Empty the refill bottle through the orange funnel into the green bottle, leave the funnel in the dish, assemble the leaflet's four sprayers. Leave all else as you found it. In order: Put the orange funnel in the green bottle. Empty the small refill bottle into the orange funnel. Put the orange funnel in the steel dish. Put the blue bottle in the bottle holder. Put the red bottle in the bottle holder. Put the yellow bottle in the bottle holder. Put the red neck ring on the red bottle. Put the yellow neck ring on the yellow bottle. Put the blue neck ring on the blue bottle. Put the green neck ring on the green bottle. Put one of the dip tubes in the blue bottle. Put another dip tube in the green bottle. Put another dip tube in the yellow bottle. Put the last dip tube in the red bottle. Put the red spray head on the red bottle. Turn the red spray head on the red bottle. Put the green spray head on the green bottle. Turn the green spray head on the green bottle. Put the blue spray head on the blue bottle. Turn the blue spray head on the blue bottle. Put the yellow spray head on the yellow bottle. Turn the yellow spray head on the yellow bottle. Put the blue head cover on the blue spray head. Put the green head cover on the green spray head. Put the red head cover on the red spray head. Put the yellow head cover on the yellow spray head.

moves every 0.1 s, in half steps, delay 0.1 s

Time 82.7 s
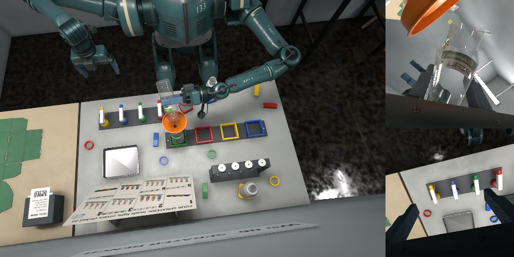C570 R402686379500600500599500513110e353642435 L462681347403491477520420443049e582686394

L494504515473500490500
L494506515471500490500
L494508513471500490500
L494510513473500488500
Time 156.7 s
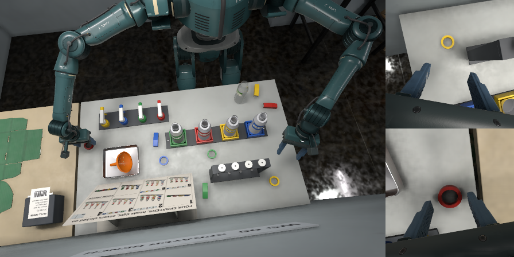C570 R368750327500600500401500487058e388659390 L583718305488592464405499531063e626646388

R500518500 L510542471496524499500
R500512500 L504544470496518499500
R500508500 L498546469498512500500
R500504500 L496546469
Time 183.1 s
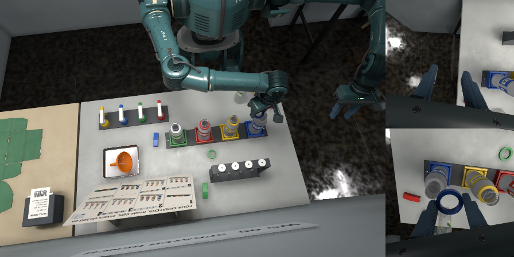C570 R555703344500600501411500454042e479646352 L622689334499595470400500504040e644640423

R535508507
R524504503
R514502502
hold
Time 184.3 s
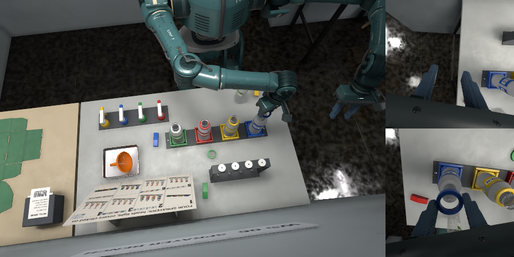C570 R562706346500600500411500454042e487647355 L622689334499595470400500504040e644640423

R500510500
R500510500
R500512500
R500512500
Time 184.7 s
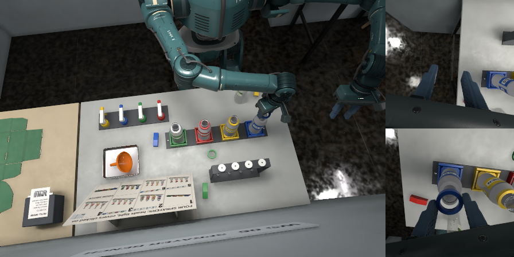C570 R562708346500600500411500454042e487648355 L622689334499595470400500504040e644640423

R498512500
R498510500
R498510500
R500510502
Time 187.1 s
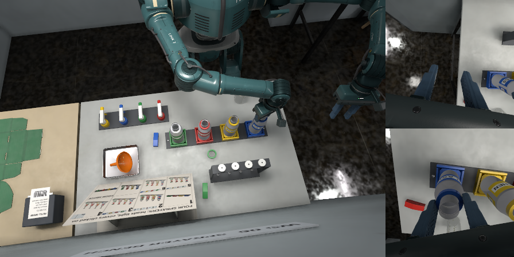C570 R561717346500600500411500454042e487653356 L622689334499595470400500504040e644640423

hold
hold
hold
hold
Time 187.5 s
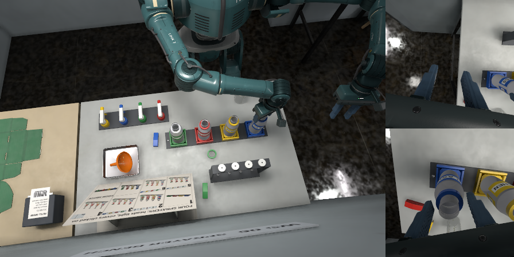C570 R561717346500600500411500454056e487653356 L622689334499595470400500504040e644640423

R500494500
R500486500
R502474500
R502464500
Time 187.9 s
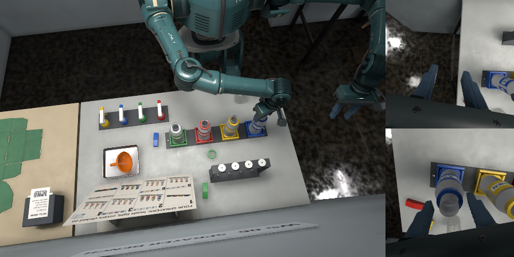C570 R562715346500600500411500454056e487653356 L622689334499595470400500504040e644640423

R500456500
R494452497500504500500
R479458489500510500500
R464470481500516500500
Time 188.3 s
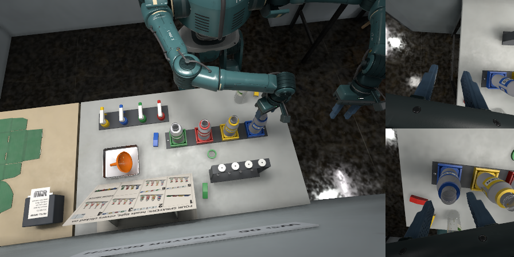C570 R561706345500600500410500456056e487648355 L622689334499595470400500504040e644640423

R447480471500524500500
R436488464500528500500
R430492461500532500500
R429494459500534500500
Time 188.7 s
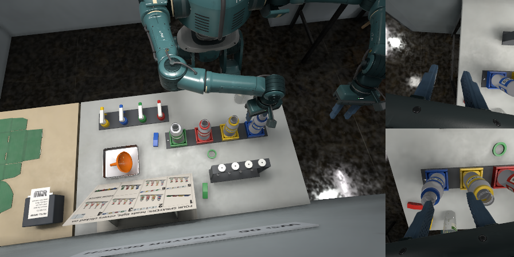C570 R549702339501600500404501473056e476645352 L622689334499595469400500504040e644640423

R429494459500534502500
R429496459500534502500
R431498459500534500500
R433502459500534500500
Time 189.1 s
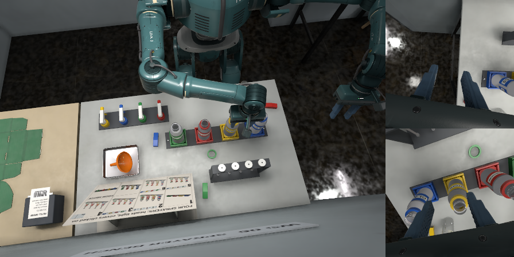C570 R534701330500600499400500498056e463644349 L622689334499595469400500504040e644640423

R436508462500532500500
R438514462500532500500
R440518462500532500500
R444524467502530502500
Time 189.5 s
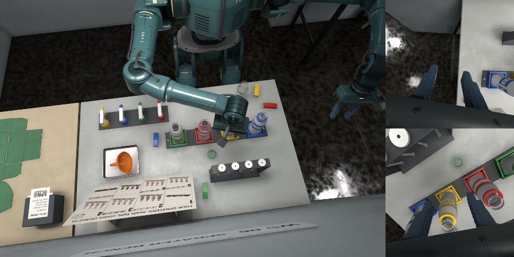C570 R521703322501600499402501522056e451645349 L622689334499595469400500504040e644640423

R457534474502524502500
R472544480500518500500
R485554488
R495562493500504500500
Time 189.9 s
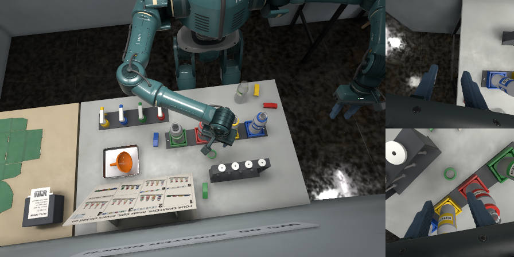C570 R512710317500600500407500538056e445648349 L622689334499595469400500504040e644640423

R499566496
R500566498
R500566498
R500564498
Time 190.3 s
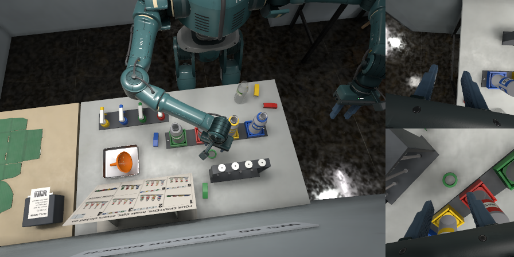C570 R512724316500600500408500538056e446655350 L622689334499595470400500504040e644640423

R498558498
R498548498
R500534498
R500524500
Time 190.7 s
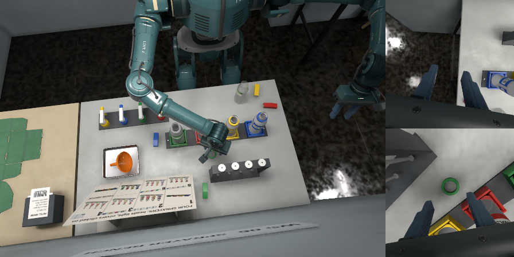C570 R512736315500600500408500538056e448662350 L622689334499595470400500504040e644640423

hold
R500504500
hold
hold
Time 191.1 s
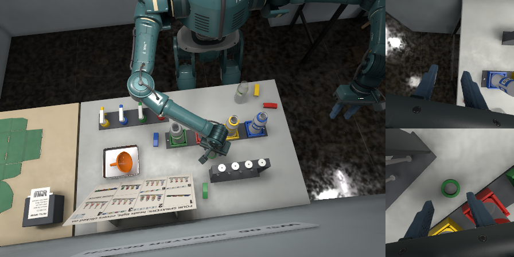C570 R512738315500600500408500538056e448663350 L622689334499595470400500504040e644640423

hold
R500502500
R500504502
R502508502
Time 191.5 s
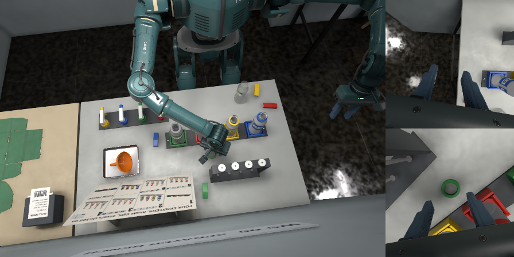C570 R512738315500600500408500538056e448663350 L622689334499595470400500504040e644640423

R502512502
R500512502
R500512502
R500510502
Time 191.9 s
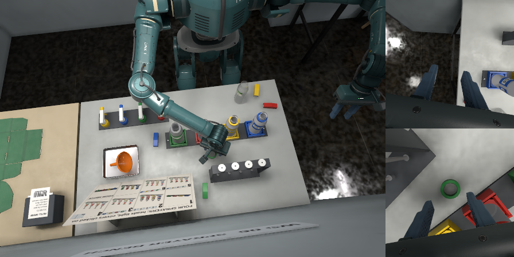C570 R512741316500600500408500538056e449664351 L622689334499595470400500504040e644640423

R500510502
R500510502
R500512502
R500512502
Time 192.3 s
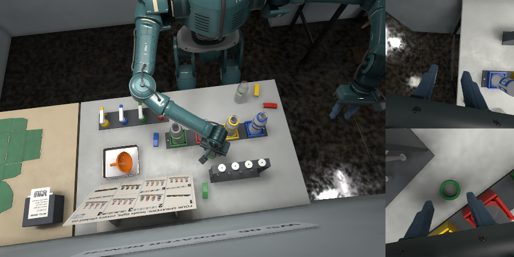C570 R512743316500600500408500538056e449666351 L622689334499595470400500504040e644640423

R500512500
R500512500
R500510500
R500510500
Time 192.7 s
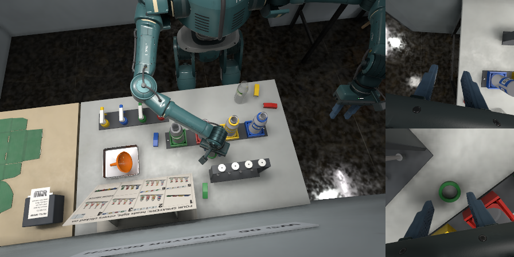C570 R512746316500600500408500538056e449667351 L622689334499595470400500504040e644640423

R500512500
R498512500
R498512500500500500503
R500512500
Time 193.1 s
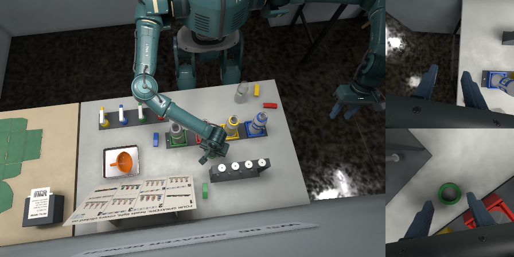C570 R512748316500600500408500538056e450668352 L622689334499595470400500504040e644640423

R500512500
R500510500500500500496
R500512500
R500512500
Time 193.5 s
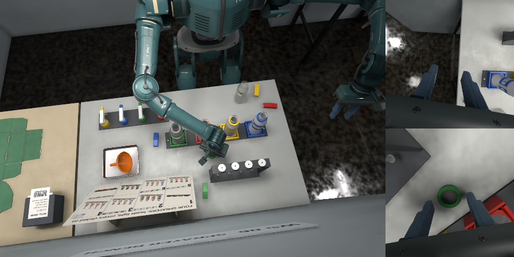C570 R512750316500600500408500538055e450669352 L622689334499595470400500504040e644640423

R500512500
R500512502
R500512502
R500510500
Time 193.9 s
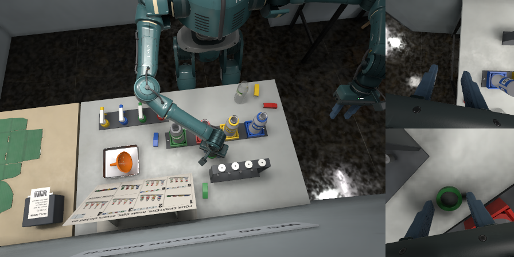C570 R512753317500600500408500538055e451671352 L622689334499595470400500504040e644640423

R500510498
R500508498
R500506498
hold
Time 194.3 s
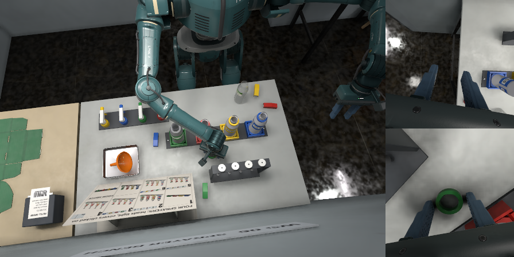C570 R512755316500600500408500538055e452672353 L622689334499595470400500504040e644640423

hold
hold
R500500500498500500496
hold
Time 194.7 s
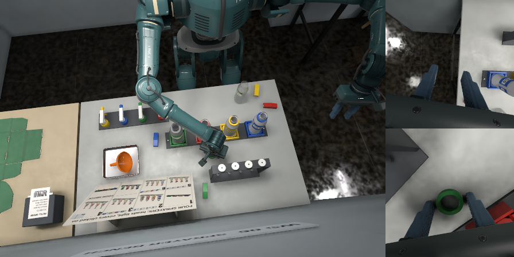C570 R512755316500600500408500538055e452672353 L622689334499595470400500504040e644640423

R500500500500500500496
hold
R500500500500500500496
hold
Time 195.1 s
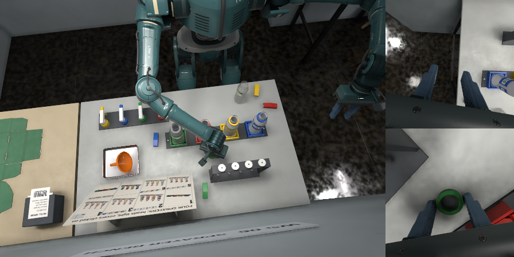C570 R512755316500600500408500538045e452672353 L622689334499595470400500504040e644640423

R500500500500500500496
hold
R500500500500500500496
hold
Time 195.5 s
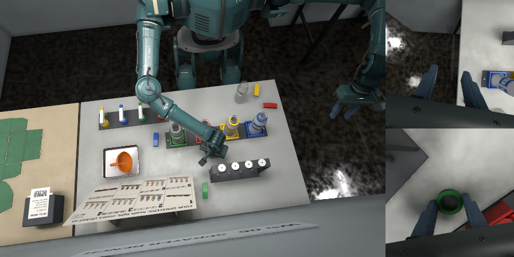C570 R512755316500600500408500538042e452672353 L622689334499595470400500504040e644640423

hold
hold
R500498500
R500494500
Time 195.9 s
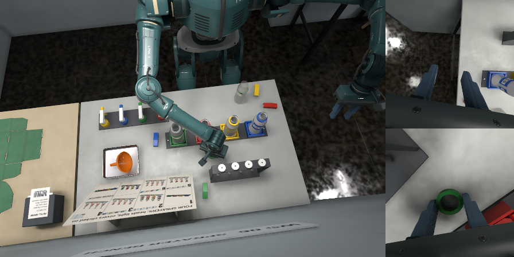C570 R512755316500600499408500538042e452672353 L622689334499595470400500504040e644640423

R500488500
R500482500
R500472500
R500462498
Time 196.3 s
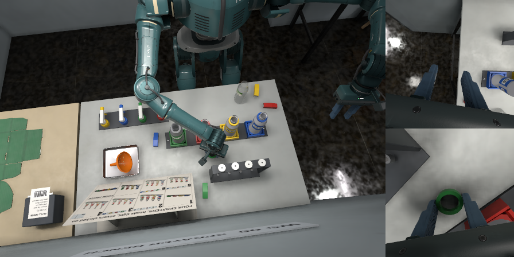C570 R512752316500600499408500538042e451671352 L622689334499595470400500504040e644640423

R500452500
R500444502
R498436502
R500430498
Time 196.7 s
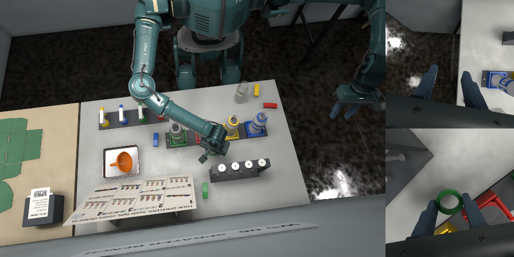C570 R512741316500600499408500538042e448666351 L622689334499595470400500504040e644640423

R500426498 L496500498
R498426500 L491502495
R496428499 L477502487500498500500
R496430501e490458497 L464502481500496500500
